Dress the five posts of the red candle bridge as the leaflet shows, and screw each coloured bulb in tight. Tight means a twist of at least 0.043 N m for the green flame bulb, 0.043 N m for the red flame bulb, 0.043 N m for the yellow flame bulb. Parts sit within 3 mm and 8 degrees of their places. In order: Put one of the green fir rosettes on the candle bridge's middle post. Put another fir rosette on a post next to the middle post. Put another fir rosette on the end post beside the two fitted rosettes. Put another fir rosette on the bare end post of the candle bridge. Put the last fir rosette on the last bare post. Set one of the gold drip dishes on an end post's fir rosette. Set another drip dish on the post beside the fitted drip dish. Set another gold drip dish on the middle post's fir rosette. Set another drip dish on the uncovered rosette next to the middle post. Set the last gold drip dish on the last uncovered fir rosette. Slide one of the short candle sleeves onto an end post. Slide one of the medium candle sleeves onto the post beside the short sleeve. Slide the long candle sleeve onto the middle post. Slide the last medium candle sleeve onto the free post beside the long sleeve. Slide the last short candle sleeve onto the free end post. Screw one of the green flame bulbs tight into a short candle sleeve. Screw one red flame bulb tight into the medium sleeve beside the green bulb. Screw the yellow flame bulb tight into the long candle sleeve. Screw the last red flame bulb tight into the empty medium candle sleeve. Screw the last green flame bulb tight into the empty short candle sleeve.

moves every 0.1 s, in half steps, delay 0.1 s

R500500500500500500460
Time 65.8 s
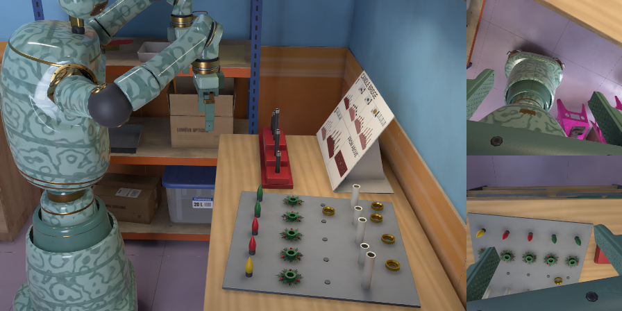C528 R486635548497600502481498598110e438604500 L464630640502600499519499402110e435578705

R507508504500490503460
R520520510499476504460
R541538518496458507468 L499498501
R558554522494440513500
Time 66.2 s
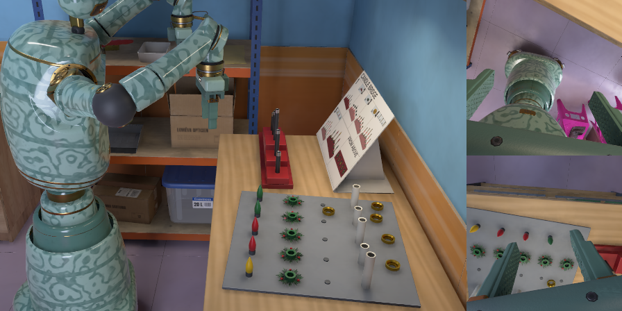C528 R490640550493600500464498593038e443605503 L464630640502600499519499402110e435578705

R569562527491428513500
R574566529489422512500
R574568529488420511500e567526569
R574568529485420508500e563538570
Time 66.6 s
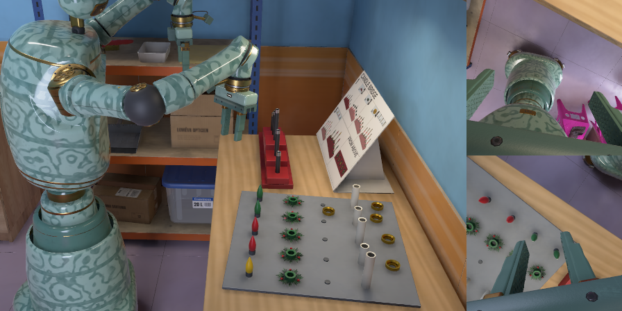C528 R505653555486598487421497561038e458610516 L464630640502600499519499402110e435578705

R574568531482420505500e558550573
R575572533483422504500
R577568531483422501500
R575568530481420497500
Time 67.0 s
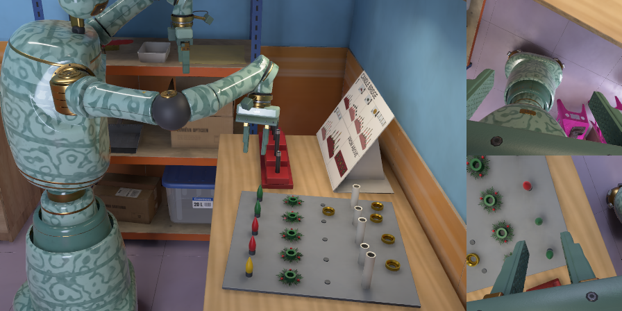C528 R522668561494595469400497509038e469622531 L464630640502600499519499402110e435578705

R577568531481420494500
R575568530483420492500 L499500499
R574568529482422490500
R571570529485424487500
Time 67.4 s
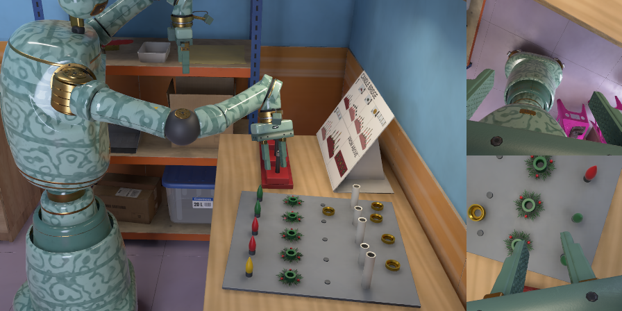C528 R538683566517590461412497453038e472638543 L464630640502600499519499402110e435578705

R561570525488432486500
R548564519492448488500
R532550512495466490500
R517536508498482493500
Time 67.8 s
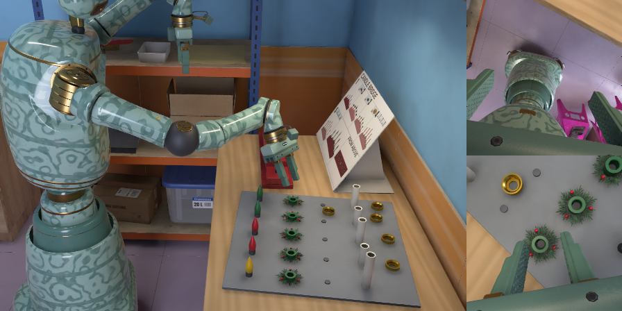C528 R549697571537586465435497424038e470646546 L464630640502600499519499402110e435578705

R507520504500492494500
hold
hold
R500498500500500500500
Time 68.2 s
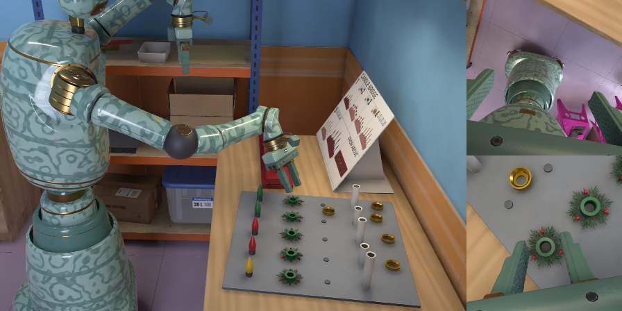C528 R550700571540585466438498422038e470647546 L464630640502600499519499402110e435578705

hold
hold
R500506500
R503520500
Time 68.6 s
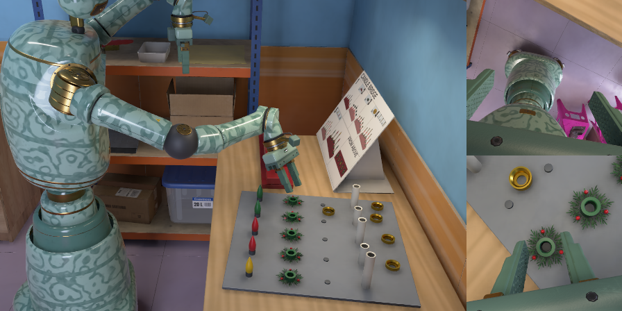C528 R551700571540585466438498422038e470647546 L464630640502600499519499402110e435578705

R504532501
R504536501
R500532503
R499526501
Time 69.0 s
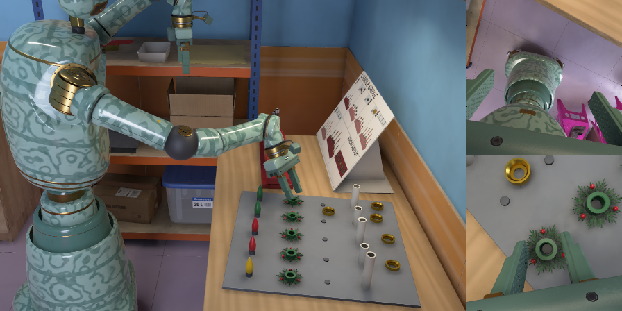C528 R552708571540585466438498422038e469650549 L464630640502600499519499402110e435578705

R500514500
hold
hold
hold
hold
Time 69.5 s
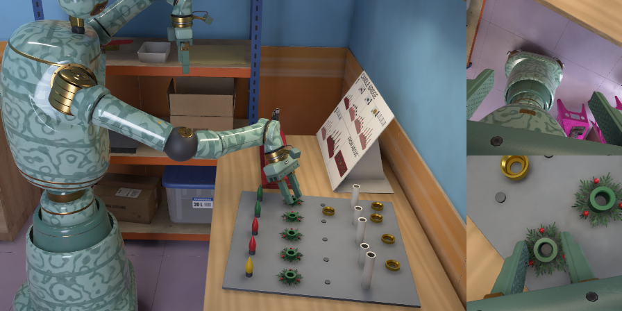C528 R552710571540585466438498422038e469651549 L464630640502600499519499402110e435578705

hold
R497498500
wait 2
R500498500500500500484
hold
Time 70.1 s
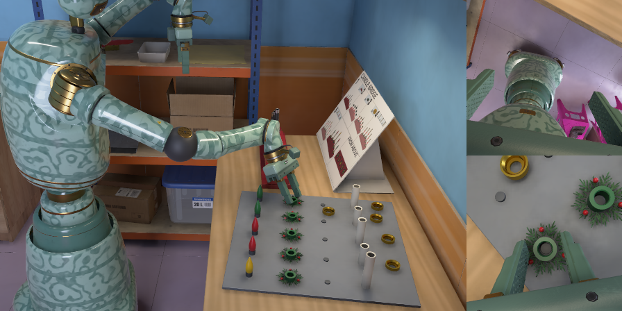C528 R552709571540585466438498422027e469651549 L464630640502600499519499402110e435578705

hold
hold
R499498499500500500494
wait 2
R499494501
R499476501
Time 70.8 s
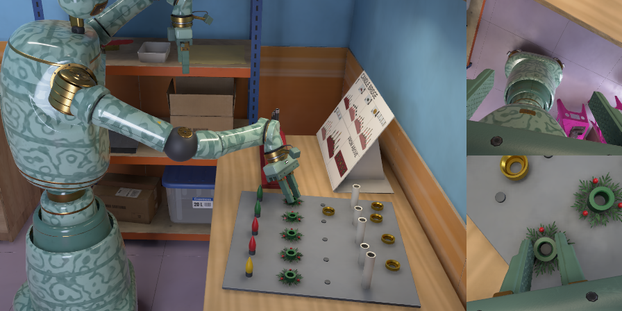C528 R551709571540585466438498422026e469651549 L464630640502600499519499402110e435578705

R499452501500498500500
R498426514500494500500
R495410533500488500500
R492406557500478500500
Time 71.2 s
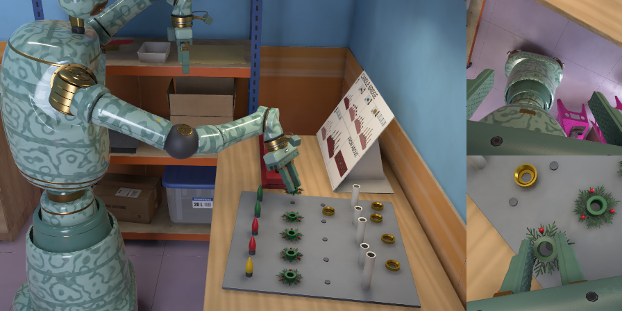C528 R551695575542585469442499419026e470646547 L464630640502600499519499402110e435578705

R489414576500472500500
R489420587500468500500
R489424590500466503500
R488426591500464503500
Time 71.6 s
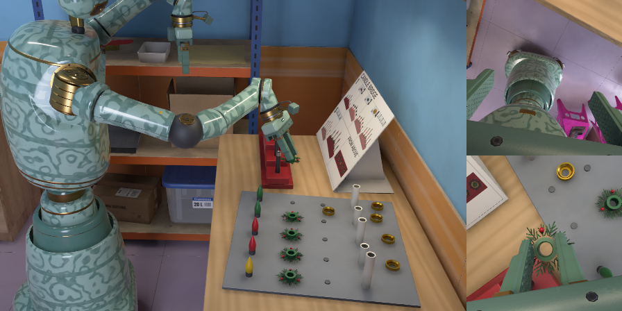C528 R550680590547585477459498409026e472642550 L464630640502600499519499402110e435578705

R487430596500462500500
R486436600501460499500
R487442601501460499500
R487450601500462500500
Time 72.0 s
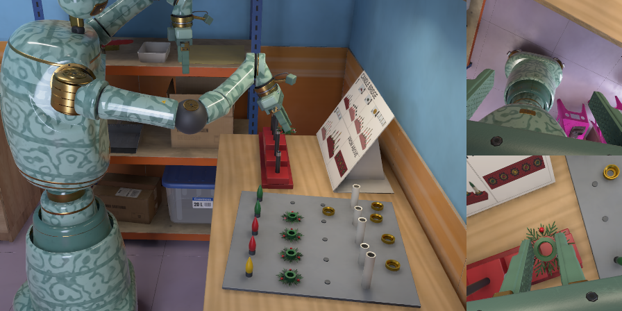C528 R547664613552585493489498401026e475634561 L464630640502600499519499402110e435578705

R486458600500462500500
R486466600501460499500
R485476597501462499500
R488488586501466499500
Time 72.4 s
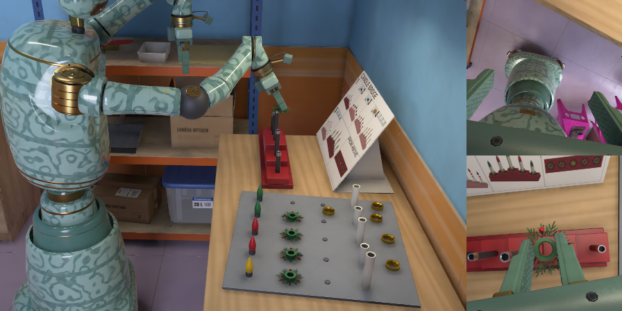C528 R545657635551585507517498402026e475629574 L464630640502600499519499402110e435578705

R490502569500472500500
R494514543500482500500
R497520521501492499500
R499516507
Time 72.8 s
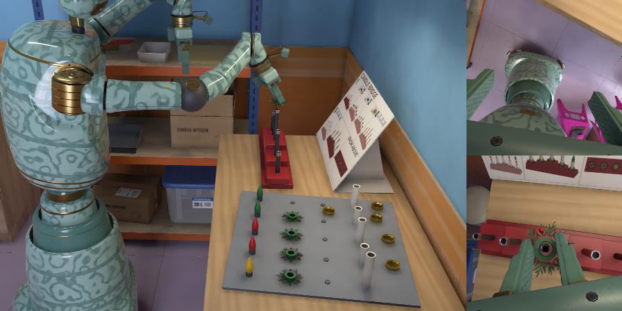C528 R544660646550585515531498405026e474630581 L464630640502600499519499402110e435578705

hold
hold
hold
R499512499
R497528497
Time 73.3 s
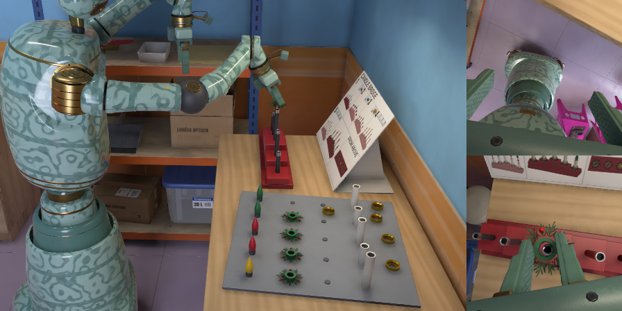C528 R544661646550585515531498405026e474631581 L464630640502600499519499402110e435578705

R497546497
R499560499
R499572499
R499582499
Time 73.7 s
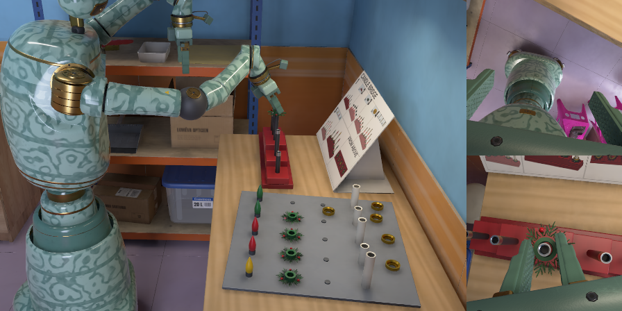C528 R544672646550585515532498405026e473638579 L464630640502600499519499402110e435578705

R499582499
R499572499
R499554499
R500536500
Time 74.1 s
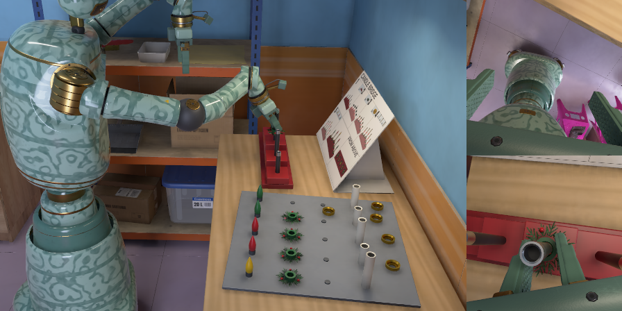C528 R544688645550585515531498405026e472645579 L464630640502600499519499402110e435578705

R500518500
hold
R499498499
hold
R499498499500500500514
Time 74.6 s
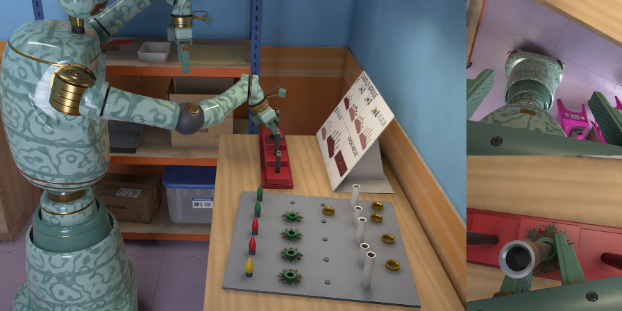C528 R544692645550585515531498405026e471646579 L464630640502600499519499402110e435578705

R499498499500500500512
R500498500
hold
hold
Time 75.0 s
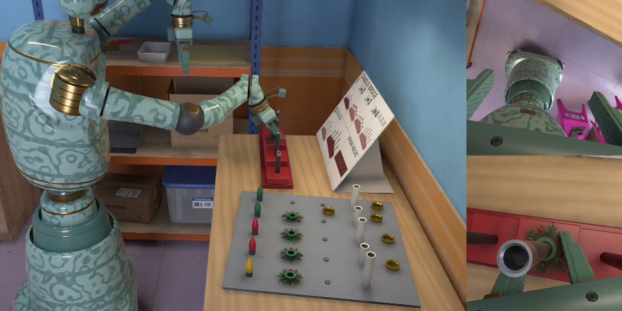C528 R544692645550585515531498405038e471646580 L464630640502600499519499402110e435578705

hold
R480486493e506498476
R461472484
R442460466
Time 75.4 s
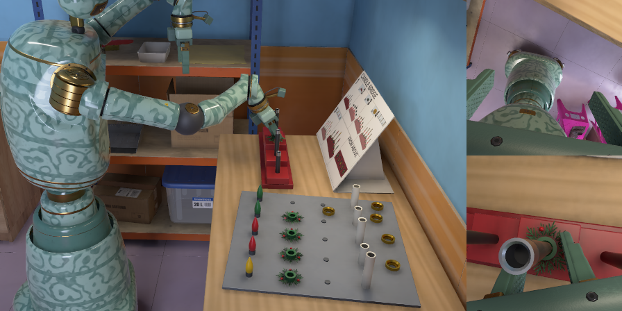C528 R542691645550585515531498405038e472646578 L464630640502600499519499402110e435578705

R431456451
R437462427500502503500
R451476405500506503500
R469492391499506501500
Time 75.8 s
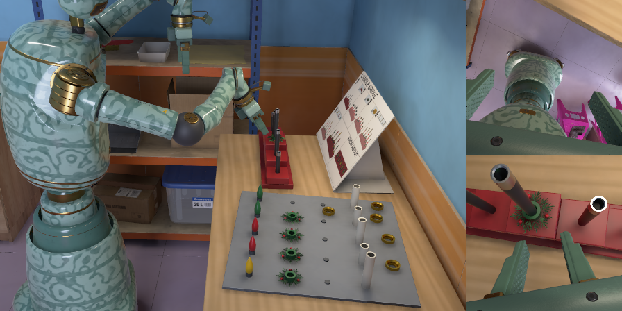C528 R528681633551585515531499405038e472647555 L464630640502600499519498402110e435578705

R485504387499506501500
R498510385499508501500
R509514385499508501500
R518518387499508501500
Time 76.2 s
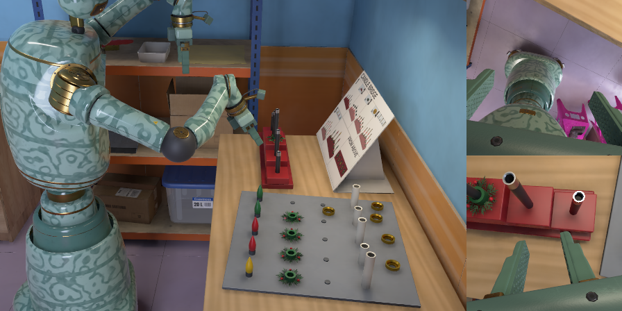C528 R526682609551585512526499403038e466648535 L464630640502600499519498402110e435578705

R527518390499508501500
R532520392499506501500
R538520395500506500500
R547520397500508500500
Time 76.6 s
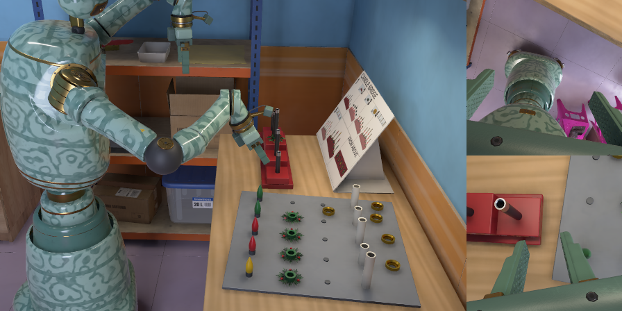C528 R532687586551585509521498402038e459647522 L464630640502600499519499402110e435578705

R553522399500508500500
R554524404500506500500
R553528408500506500500
R547530421499506499500
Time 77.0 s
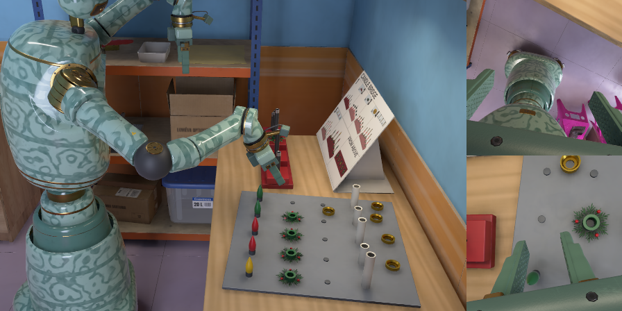C528 R543692565551586507516499401038e455647518 L464630640502600499519499402110e435578705

R536530439
R523528462
R513524479500502500500
R504514493
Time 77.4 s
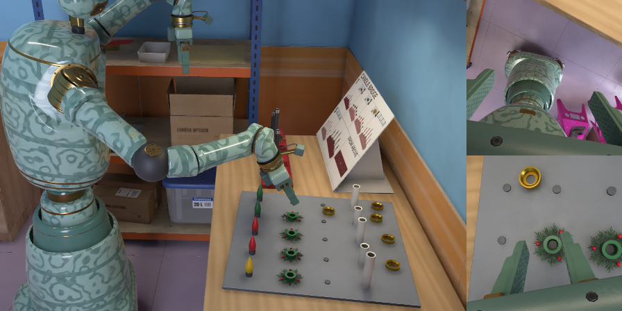C528 R549698553551586506514498401038e455648518 L464630640502600499519499402110e435578705

hold
hold
hold
R500512500
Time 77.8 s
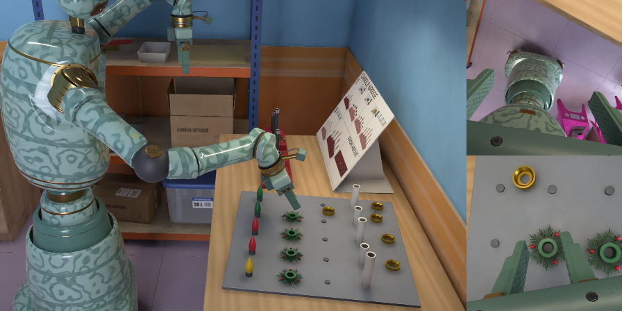C528 R550700552551586506513498401038e455649519 L464630640502600499519499402110e435578705

R500528500
R499536501
R499536501
R499530501
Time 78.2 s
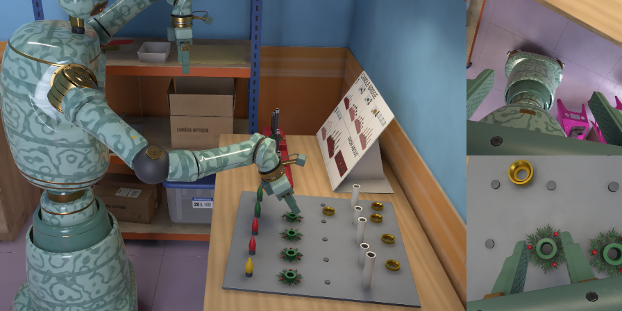C528 R550706552551586505513498401038e455651520 L464630640502600499519499402110e435578705

R499520501501502499500
R499510501
hold
hold
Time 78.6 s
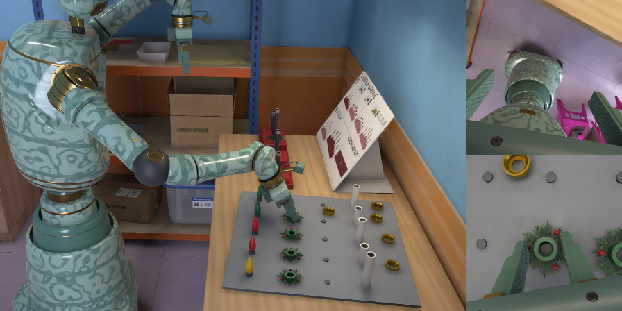C528 R550710553552585505512499401038e455653520 L464630640502600499519499402110e435578705

R499498499500500500484
hold
hold
hold
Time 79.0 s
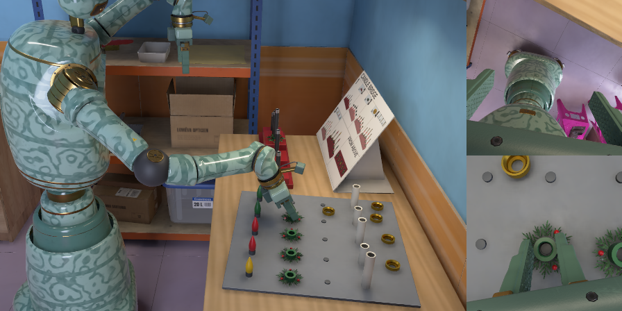C528 R550709552552585505512499401026e455653520 L464630640502600499519499402110e435578705

R500498500499500499494
hold
R499498501500500500500
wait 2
R500478500
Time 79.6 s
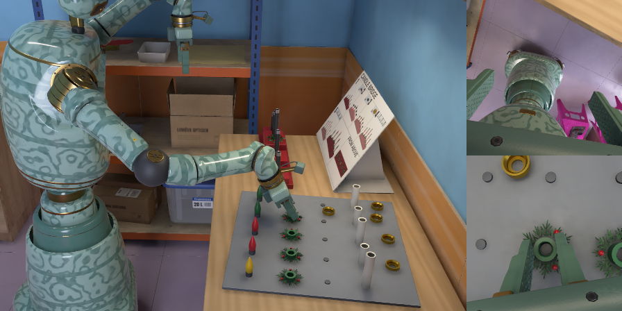C528 R550709552552585505512498401026e455653520 L464630640502600499519499402110e435578705

R499456501
R498434514
R496424534
R493426558
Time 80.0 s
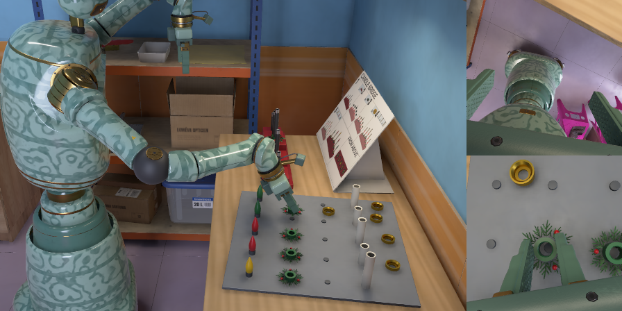C528 R550699554552585505512498401026e456648519 L464630640502600499519499402110e435578705

R492436581500498500500
R489446593
R488452597
R488456597
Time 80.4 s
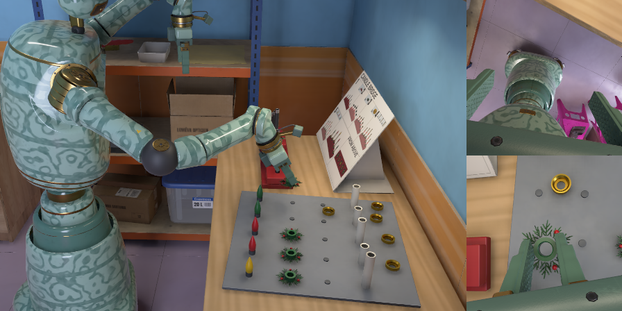C528 R548687571552585505513498401026e462646526 L464630640502600499519499402110e435578705

R490456598
R490458598500498500500
R490458598
R488456597
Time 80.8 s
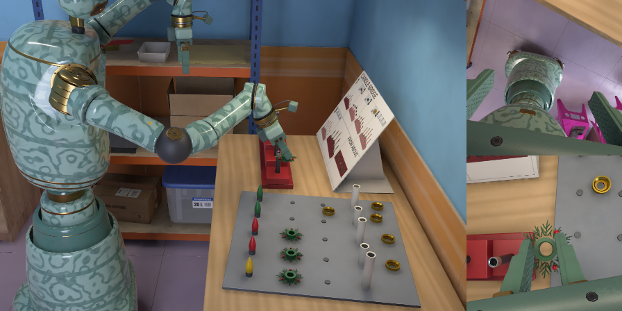C528 R546678592552585506514498401026e469643539 L464630640502600499519499402110e435578705

R488456597
R488458597
R488466594500498500500
R492480581
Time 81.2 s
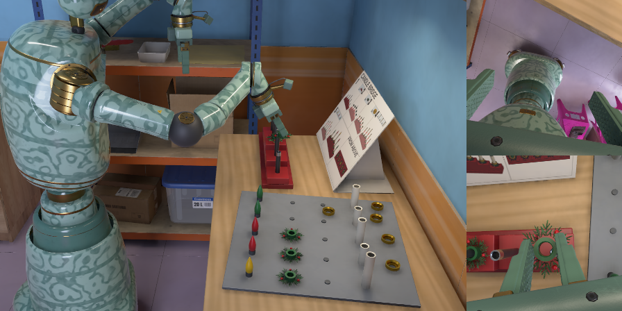C528 R544669613552585506514498401026e474638555 L464630640502600499519499402110e435578705

R492496566
R494510543
R497518521
hold
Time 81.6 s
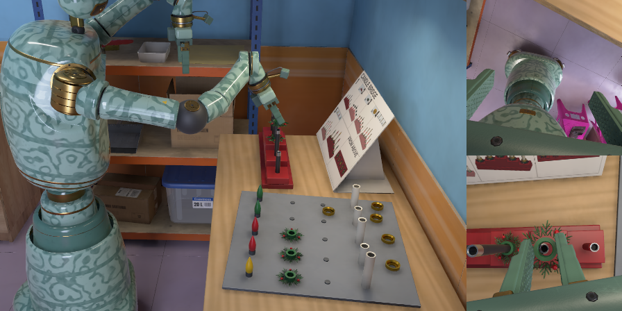C528 R543669625552585506515498401026e475638563 L464630640502600499519499402110e435578705

hold
hold
R497500500
R499502501
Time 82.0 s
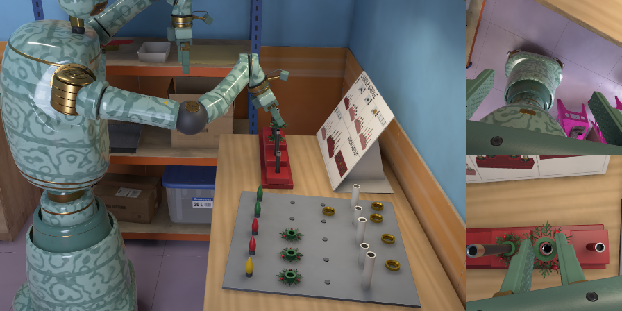C528 R543670626552585506515498401026e475638563 L464630640502600499519499402110e435578705

R500514500
R499528501
R497542500
R497552500
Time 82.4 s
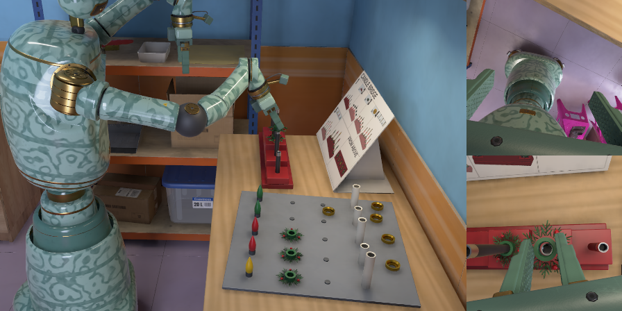C528 R543676626552585506515498401026e474641563 L464630640502600499519499402110e435578705

R499562499
R499570499
R497568500
R497556500
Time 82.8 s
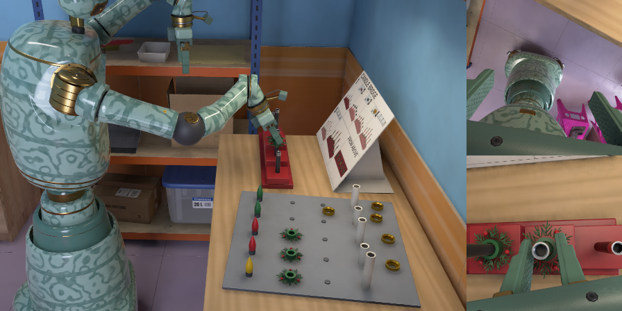C528 R543690626552585506515498401026e472648563 L464630640502600499519499402110e435578705

R499540499
R499526499
R500512500
hold
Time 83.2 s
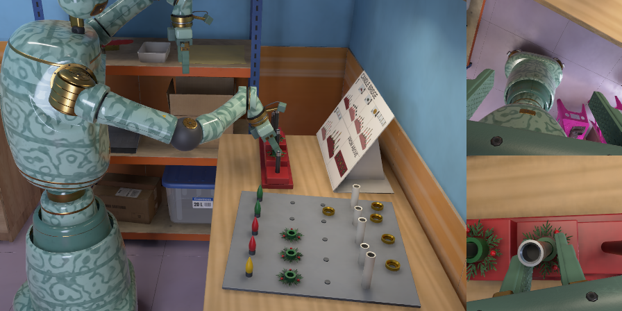C528 R543697626552585506515498401026e471651563 L464630640502600499519499402110e435578705

hold
R497500500500500500515
R497500500500500500512
hold
hold
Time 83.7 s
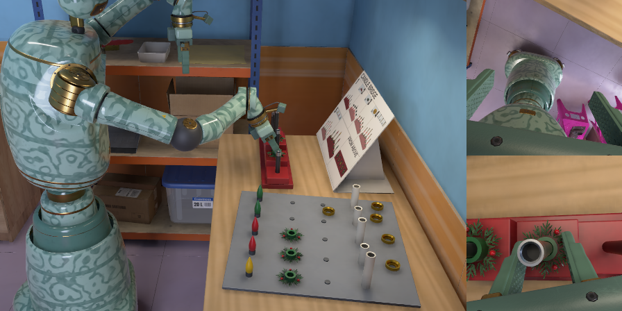C528 R543697626552585506515498401038e471651563 L464630640502600499519499402110e435578705

hold
hold
R484484497 L495510514
R465466491 L490524532
R449446479500504500500e505484453 L484536550
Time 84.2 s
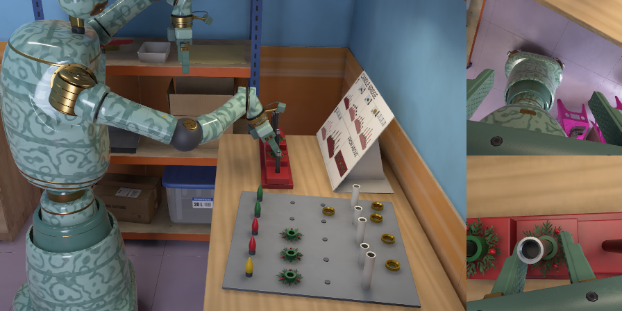C528 R541695625552585506515498401038e471650560 L464631642502600499519499402110e434579709

R443434462500508500500 L482544562
R458438433499514501500 L480550568
R478448408500522503500 L480552570
R498462394500526503500 L480554573
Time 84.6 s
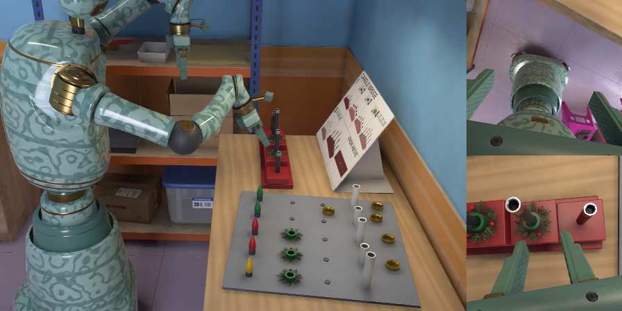C528 R531683615553585503507498400038e471646546 L460641655502600499519498402110e431586723

R514472386499528501500 L480552573
R522482385499530501500 L478552572
R525488385500530500500 L478552572
R526494384500530500500 L480552573e461554562
